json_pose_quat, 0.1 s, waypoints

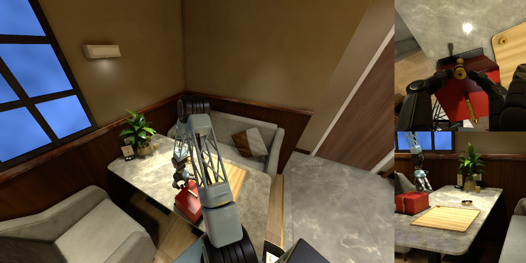R 599 -134 162, 0 0 -100, -5 -100 0, 33, tips 0 -30 176, 30 123 159, 0 27 178, -30 124 157. Base. Camera 12 151 1089, 67 -50 -55, -60 -80 0
{"arm": {"position": [0.599, -0.134, 0.162], "rotation": [0.001, 1.000, -0.025, 0.000], "gripper": 0.033, "thumb": [0.000, -0.030, 0.176], "index": [0.030, 0.123, 0.159], "middle": [0.000, 0.027, 0.178], "ring": [-0.030, 0.124, 0.157]}, "base": [0.000, 0.000, 0.000]}

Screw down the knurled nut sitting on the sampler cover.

{"arm": {"position": [0.600, -0.134, 0.162], "rotation": [-0.001, 0.943, 0.333, 0.001], "gripper": 0.032, "index": [0.030, 0.125, 0.156]}}
